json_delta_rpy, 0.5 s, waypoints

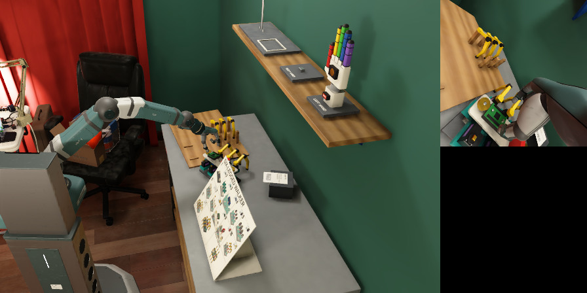R 400 -654 160, -11 -21 -97, 67 -74 8, 34, tips 15 13 124, 16 81 125, 6 43 74. Base. Camera -1137 -729 1258, 81 2 -58, 3 -100 0

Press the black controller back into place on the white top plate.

{"arm": {"position": {"x": -0.6, "y": -2.0, "z": -6.6}, "rotation": {"roll": -0.2, "pitch": -0.1, "yaw": -0.1}, "grip": 0.35, "thumb": {"thumb_x": 0.1, "thumb_y": 0.6, "thumb_z": 0.0}, "index": {"index_x": 0.0, "index_y": 0.1, "index_z": 0.0}, "middle": {"middle_x": -0.1, "middle_y": -0.1, "middle_z": -0.7}}}
